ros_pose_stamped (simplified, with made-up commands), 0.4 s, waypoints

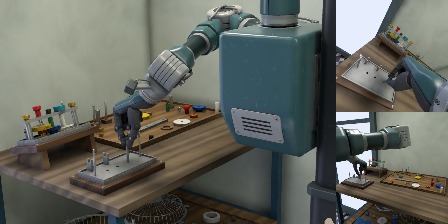R 444 31 81, 8 4 -100, 100 -1 8, 0, tips 16 38 124, 17 54 126, 6 44 67, -10 42 60, -21 40 54. Camera -471 956 518, 62 -74 -27, -77 -64 -3
pose: {position: {x: 0.4438, y: 0.0308, z: 0.0807}, orientation: {x: 0.708, y: 0.704, z: 0.044, w: 0.015}}
gripper: {position: 0.0000}
thumb: {thumb_x: 0.0155, thumb_y: 0.0381, thumb_z: 0.1240}
index: {index_x: 0.0167, index_y: 0.0545, index_z: 0.1255}
middle: {middle_x: 0.0065, middle_y: 0.0441, middle_z: 0.0670}
ring: {ring_x: -0.0101, ring_y: 0.0418, ring_z: 0.0595}
little: {little_x: -0.0212, little_y: 0.0403, little_z: 0.0538}

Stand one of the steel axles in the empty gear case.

pose: {position: {x: 0.4439, y: 0.0302, z: 0.0763}, orientation: {x: 0.708, y: 0.704, z: 0.044, w: 0.014}}
thumb: {thumb_x: 0.0159, thumb_y: 0.0419, thumb_z: 0.1228}
index: {index_x: 0.0173, index_y: 0.0504, index_z: 0.1243}
middle: {middle_x: 0.0065, middle_y: 0.0441, middle_z: 0.0671}
ring: {ring_x: -0.0102, ring_y: 0.0419, ring_z: 0.0596}
little: {little_x: -0.0210, little_y: 0.0405, little_z: 0.0535}
